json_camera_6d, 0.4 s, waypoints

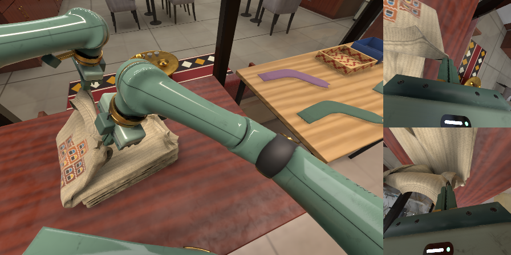R -206 30 400, -61 47 64, 49 86 -15, 2. L -348 -139 528, -52 43 74, -49 -86 15, 2. Base. Head 8 52. Camera 556, 0 -62 -79
{"right": {"position": [-0.206, 0.030, 0.400], "rotation": [0.617, -0.221, 0.755, 0.495, 0.856, -0.153], "gripper": 0.002}, "left": {"position": [-0.348, -0.139, 0.528], "rotation": [-0.697, 0.281, -0.660, -0.492, -0.857, 0.154], "gripper": 0.002}, "base": [0.000, 0.000, 0.000], "head": [0.139, 0.907]}

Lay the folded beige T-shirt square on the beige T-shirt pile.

{"right": {"position": [-0.175, 0.030, 0.434], "rotation": [0.267, 0.000, 0.964, 0.485, 0.864, -0.134], "gripper": 0.000}, "left": {"position": [-0.315, -0.139, 0.560], "rotation": [-0.494, 0.146, -0.857, -0.480, -0.868, 0.128], "gripper": 0.000}, "base": [0.000, 0.000, 0.000], "head": [0.136, 0.907]}
